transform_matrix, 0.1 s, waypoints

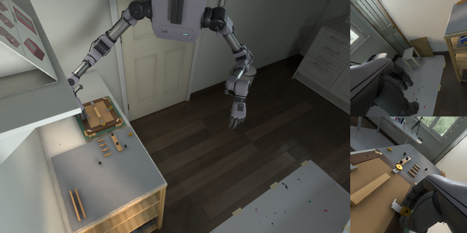R 413 -520 63, 2 3 -100, 69 72 4, 21, tips 15 27 124, 22 63 125, 5 64 125, -11 40 66, -27 38 59. L 402 401 202, 1 -1 -100, -100 1 -1, 34, tips 15 -23 124, 23 -71 125, 5 -71 125, -11 -40 66, -27 -38 60. Base. Camera 1288 117 1142, -68 -4 -73, -14 99 8
right matrix: -0.723 0.690 0.024 0.413 0.691 0.722 0.031 -0.520 0.004 0.039 -0.999 0.063; gripper: 0.021; thumb: 0.015 0.027 0.124; index: 0.022 0.063 0.125; middle: 0.005 0.064 0.125; ring: -0.011 0.040 0.066; little: -0.027 0.038 0.059
left matrix: -0.006 -1.000 0.005 0.402 -1.000 0.006 -0.007 0.401 0.007 -0.005 -1.000 0.202; gripper: 0.034; thumb: 0.015 -0.023 0.124; index: 0.023 -0.071 0.125; middle: 0.005 -0.071 0.125; ring: -0.011 -0.040 0.066; little: -0.027 -0.038 0.060
base: 0.000 0.000 0.000

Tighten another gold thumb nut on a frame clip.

right matrix: -0.710 0.704 0.025 0.413 0.705 0.709 0.032 -0.521 0.005 0.040 -0.999 0.061; gripper: 0.023; thumb: 0.015 0.025 0.124; index: 0.022 0.062 0.125
left matrix: -0.020 -1.000 0.011 0.402 -1.000 0.020 -0.003 0.401 0.003 -0.011 -1.000 0.202; middle: 0.005 -0.071 0.124; little: -0.027 -0.038 0.059
